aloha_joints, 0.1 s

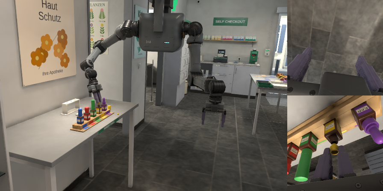R joints -43 57 13 109 -57 -10 15, 244 -395 1009, 15 37 -91, -93 38 0, 16. L joints 11 4 22 87 -1 -99 -22, 465 420 1026, 0 0 -100, 0 -100 0, 94. Torso joints 695. Base. Camera 1745 386 1473, -93 -27 -24, -29 96 3
[0.184, 0.073, 0.386, 1.522, -0.017, -1.720, -0.376, 1.00, -0.744, 0.996, 0.221, 1.903, -0.995, -0.181, 0.255, 0.17, 0.695, 0.000, 0.000, 0.000]

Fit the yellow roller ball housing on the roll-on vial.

[0.184, 0.073, 0.386, 1.522, -0.017, -1.720, -0.376, 1.00, -0.727, 0.989, 0.195, 1.883, -0.985, -0.185, 0.239, 0.01, 0.695, 0.000, 0.000, 0.000]
